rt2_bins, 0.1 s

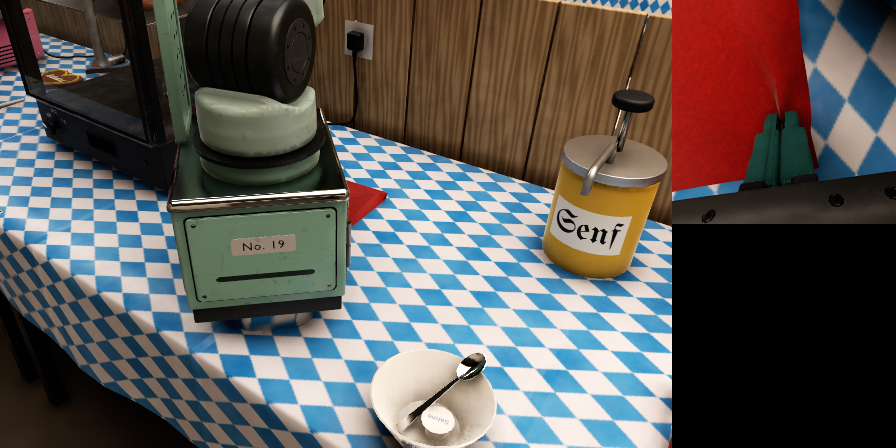R 8 226 18, 22 -22 -95, -71 -71 0, 5. Camera -2 -694 573, 12 82 -55, 99 -14 0

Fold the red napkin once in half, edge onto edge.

0 134 134 137 129 128 128 238
